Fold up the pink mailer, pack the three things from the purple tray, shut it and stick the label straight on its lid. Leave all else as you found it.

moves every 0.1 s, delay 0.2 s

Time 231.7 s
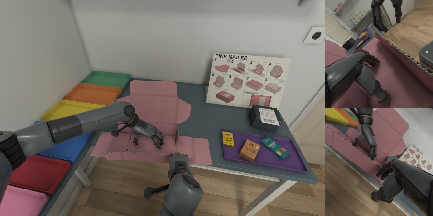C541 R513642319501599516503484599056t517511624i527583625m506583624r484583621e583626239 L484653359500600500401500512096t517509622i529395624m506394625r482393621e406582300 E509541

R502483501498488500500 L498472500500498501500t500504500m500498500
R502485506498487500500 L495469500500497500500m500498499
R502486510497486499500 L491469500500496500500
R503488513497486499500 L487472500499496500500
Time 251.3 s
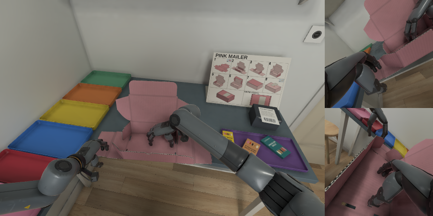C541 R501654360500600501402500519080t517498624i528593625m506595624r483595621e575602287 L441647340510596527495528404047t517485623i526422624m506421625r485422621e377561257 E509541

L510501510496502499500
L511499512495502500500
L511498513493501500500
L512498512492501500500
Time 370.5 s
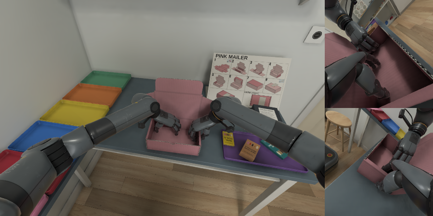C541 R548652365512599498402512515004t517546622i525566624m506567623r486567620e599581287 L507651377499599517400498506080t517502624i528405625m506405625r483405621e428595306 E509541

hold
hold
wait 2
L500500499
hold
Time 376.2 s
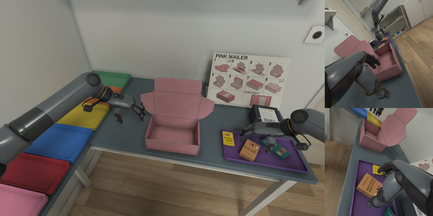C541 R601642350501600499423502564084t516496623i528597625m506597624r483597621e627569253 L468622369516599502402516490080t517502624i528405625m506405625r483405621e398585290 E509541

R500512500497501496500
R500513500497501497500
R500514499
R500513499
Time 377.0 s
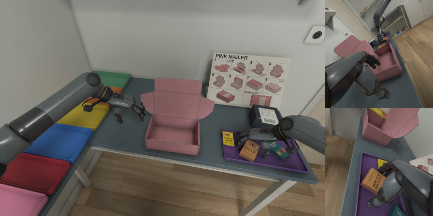C541 R602653350507600494425510565084t516496623i528597625m506597624r483597621e625573256 L468622369516599502402516490080t517502624i528405625m506405625r483405621e398585290 E509541

hold
Rt500504500i500497500m500497500r500498500
Rt500506500i499495500m500495500r500496500
R500500500t500506500i499495500m500495500r500496500
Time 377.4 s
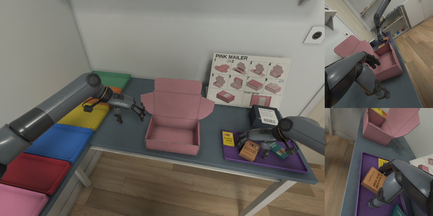C541 R602653350508600494425510565083t516497623i528596625m506597624r483597621e625573256 L468622369516599502402516490080t517502624i528405625m506405625r483405621e398586290 E509541

Rt500506500i499495500m500495500r500496500
Rt500506500i499495500m500495500r500496500
Rt500506500i499495500m500495500r500496500
Rt500505500i499495500m500495500r500495500
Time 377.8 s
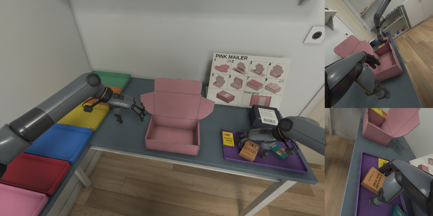C541 R602653350508600494425510565069t517505623i527590625m506590624r483591621e625573256 L468622369516599502402516490080t517502624i528405625m506405625r483405621e398586290 E509541

Rt500505500i499495500m500495500r500495500
Rt500505500i500495500m500495500r500495500
Rt500504500i500495500m500495500r500495500
Rt500499500i500499500m500499500r500495500
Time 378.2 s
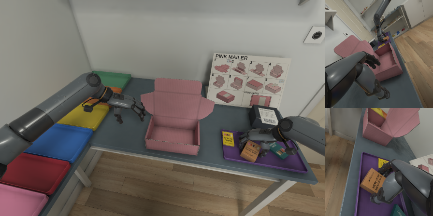C541 R602653350508600494425510565057t517511623i527584625m506584624r484586621e625573256 L468622369516599502402516490080t517502624i528405625m506405625r483405621e398586290 E509541

Rt500505500i500497500r501494500
Rt501512500i500495500m500498500r500498500
Rt501518498i499492499m500496499
Rr500498500
Rt501517498i499491499m500495499
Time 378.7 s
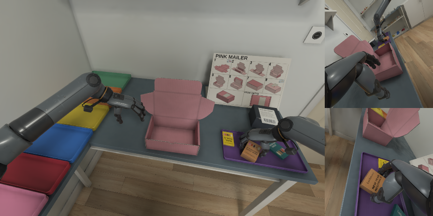C541 R602653350508600494425510565055t517511624i527582625m506583625r484582621e625573256 L468622369516599502402516490080t517502624i528405625m506405625r483405621e398586290 E509541

hold
hold
R500491500
R500481500
R499476500500499500500 L500500499
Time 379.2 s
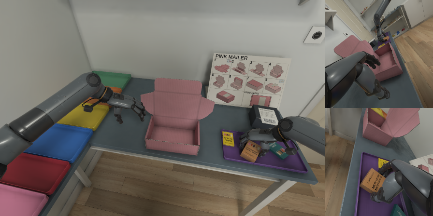C541 R602652349508600494425510565053t517513624i527582624m506583624r484583621e625572256 L468622369516599502402516490080t517502624i528405625m506405625r483405621e398586290 E509541

R498477499
R495477501500497500500
R491478503500495500500
R485479504500494500500
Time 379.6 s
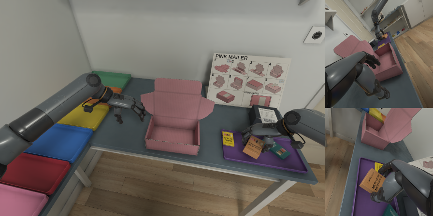C541 R601642350508600494423510563053t517513624i527582624m506583624r484583621e626568255 L468622369516599502402516490080t517502624i528405625m506405625r483405621e398586290 E509541

R481480505499494500500
R478482506500494500500
R475485506500493500500
R474488507500493500500
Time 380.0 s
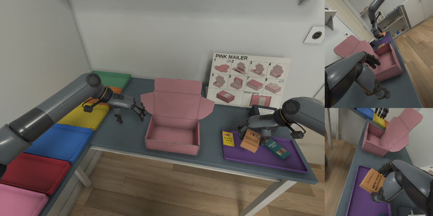C541 R593633352508600495418510556053t517513624i527582624m506583624r484583621e626566258 L468622369516599502402516490080t517502624i528405625m506405625r483405621e398586290 E509541

R474489508500494500500e494499515
R472491509500493500500e492499517 Le498498500
R471492509500493500500
R469493509500493500500
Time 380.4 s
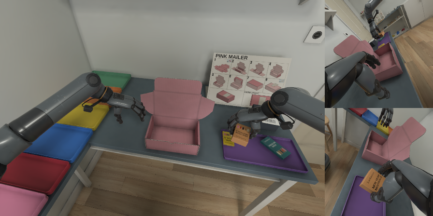C541 R582628355509599496412510547053t517513624i527582624m506583624r484583621e623566265 L468622369516599502402516490080t517502624i528405625m506405625r483405621e398585290 E509541

R467494509500493500500
R467496509500493501500
R468497509500493501500
R468499508500493500500t500516498
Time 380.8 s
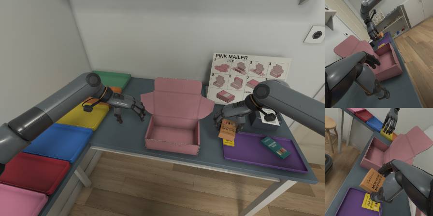C541 R568626359509600496408510537053t517513624i527582624m506583624r484583621e617568273 L468622369516599502402516490080t517502624i528405625m506405625r483405621e398585290 E509541

R468501507501493500500
R468501505501493500500
R469500504500494500500e484500517
R469500505500494500500e483499517
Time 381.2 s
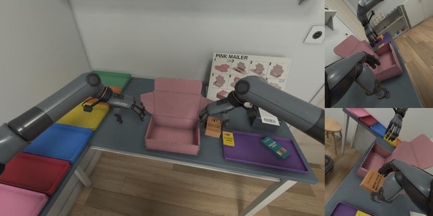C541 R554626363509600498404510527053t516513623i527582624m506583624r484583621e610571281 L468622369516599502402516490080t517502624i528405625m506405625r483405621e398585290 E509541

R468500505501493500500
R469502504500495500500
R469503504500497500500
R470506504
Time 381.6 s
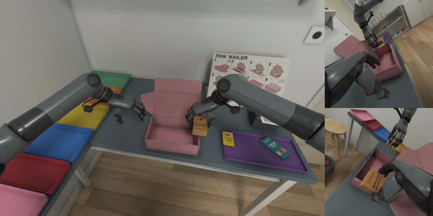C541 R540627365510599498402510518053t516513623i527582624m506583624r484583621e602572288 L468622369516599502402516490080t517502624i528405625m506405625r483405621e398585290 E509541

R473510505501499500500
R481514503
R489517501
R494522500
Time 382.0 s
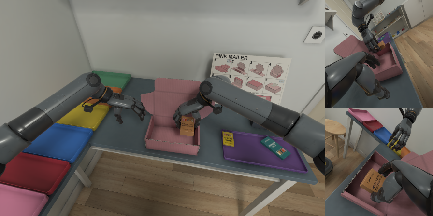C541 R529631367510599499402510516053t516513623i527582624m506583624r484583621e595574292 L468622369516599502402516490080t517502624i528405625m506405625r483405621e398585290 E509541

R497526500
R498525500e494508501
R499523500
R500521500
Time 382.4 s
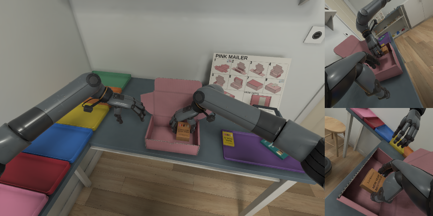C541 R527642367510599499402510517053t516513623i527582624m506583624r484583621e592578293 L468622369516599502402516490080t517502624i528405625m506405625r483405621e398585290 E509541

R501520500
R501515500
R500511500
R500507500
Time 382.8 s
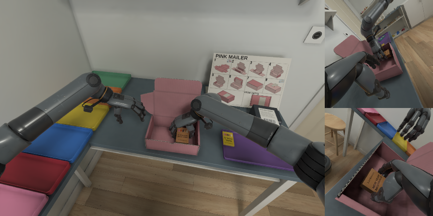C541 R527651367510599499402510516053t516513623i527582624m506583624r484583621e589582292 L468622369516599502402516490080t517502624i528405625m506405625r483405621e398585290 E509541

R500504499
hold
hold
hold
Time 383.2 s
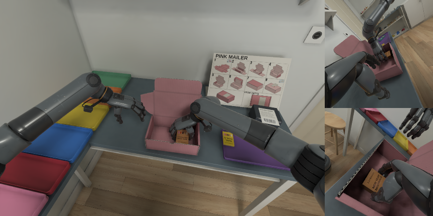C541 R527653367510599499402510517053t516513623i527582624m506583624r484583621e589583292 L468622369516599502402516490080t517502624i528405625m506405625r483405621e398585290 E509541

R500500500t500508499i500495500m500498500r500499500
Rt500501500i500499500m500499500r500499500
Rt500499500i500501500m500501500r500501500
Rt500499500i500502500m500502500r500502500
Rt500499500i500503500m500503500r500503500
Rt500498500i500503500m500503500r500503500
Rt500493500i500505500m500505500r500505500
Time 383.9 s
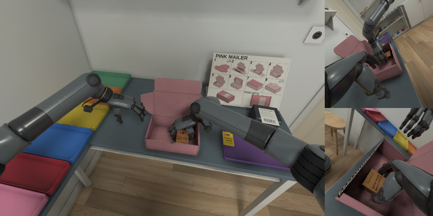C541 R527653367510599499402510517058t516510623i527585625m506585624r484585621e589583292 L468622369516599502402516490080t517502624i528405625m506405625r483405621e398585290 E509541

Rt500494500i500503500m500503500r500503500
Ri500502500
Rt501499500
hold
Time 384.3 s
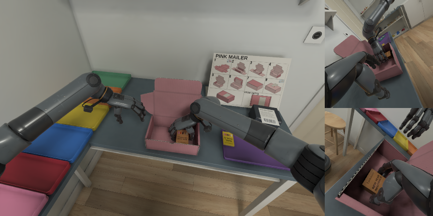C541 R527653367510599499402510517068t517504623i527589625m506589624r484589622e589583292 L468622369516599502402516490080t517502624i528405625m506405625r483405621e398585290 E509541

hold
R500490499
R500479499
R500474500
R500473500
R501470499499500500500e508485502
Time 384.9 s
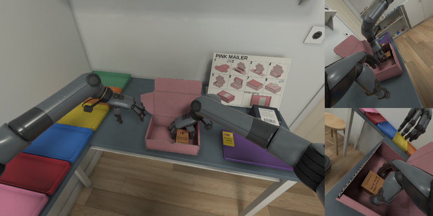C541 R527647367510599499402510517068t517504623i527589625m506589624r484589622e591580292 L468622369516599502402516490080t517502624i528405625m506405625r483405621e398585290 E509541

R505469499e509484501
R512475498499500501500e511488497
R518482497
R529489496499500501500
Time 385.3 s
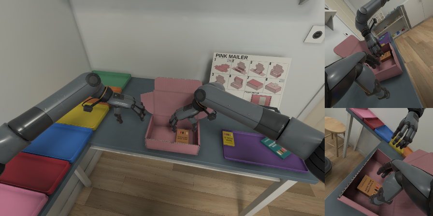C541 R528634366510600499402510517068t517504623i527589625m506589624r484589622e595574292 L468622369516599502402516490080t517502624i528405625m506405625r483405621e398584290 E509541

R537492496
R540496497499500501500
R539500497499500502500
R539503498498501501500
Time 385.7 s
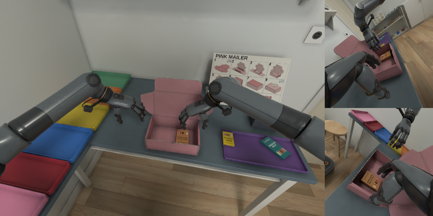C541 R541629365508600498402509516068t517504623i527589625m506589624r484589622e603573287 L468622369516599502402516490080t517502624i528405625m506405625r483405621e398585290 E509541

R538504498499502501500
R536505498499502501500e511498490
R536506499499502501500e508497493
R536506501499502501500
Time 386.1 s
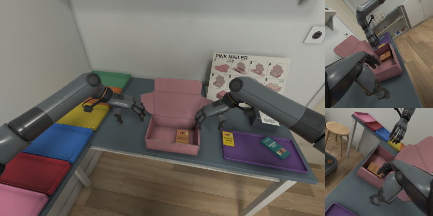C541 R558631364506600496402506518068t517504623i527589625m506589624r484589622e609573282 L468622369516599502402516490080t517502624i528405625m506405625r483405621e398585290 E509541

R536506500498501501500
R536508500498501500500
R534510501499501501500
R530512501499501501500
